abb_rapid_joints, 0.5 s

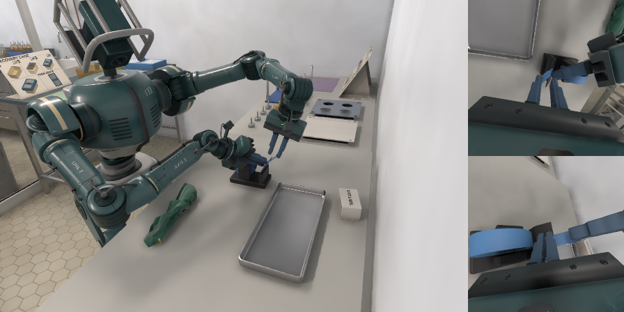R joints 68 7 -78 98 41 -50 152, 458 202 964, 40 75 -53, 65 17 74, 4. L joints 109 35 -109 73 -59 98 -38, 499 215 1006, -28 -7 -96, -92 -25 29, 18. Torso joints 354. Base. Camera 933 -485 1440, -57 67 -48, 77 63 -5
T_ROB_R: MoveAbsJ [68.1,6.8,-77.6,98.4,41.0,-50.1,152.1], vmax, fine, tool0;
T_ROB_R: g_MoveTo 4.1;
T_ROB_L: MoveAbsJ [109.4,34.6,-108.9,73.3,-59.5,98.3,-38.4], vmax, fine, tool0;
T_ROB_L: g_MoveTo 17.5;
Set_torso [354.2];
Set_base [0.0,0.0,0.0];

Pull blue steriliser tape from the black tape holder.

T_ROB_R: MoveAbsJ [68.1,6.8,-77.6,98.3,41.0,-50.1,152.1], vmax, fine, tool0;
T_ROB_R: g_MoveTo 7.1;
T_ROB_L: MoveAbsJ [112.2,37.5,-109.0,80.8,-64.8,92.9,-34.5], vmax, fine, tool0;
T_ROB_L: g_MoveTo 17.6;
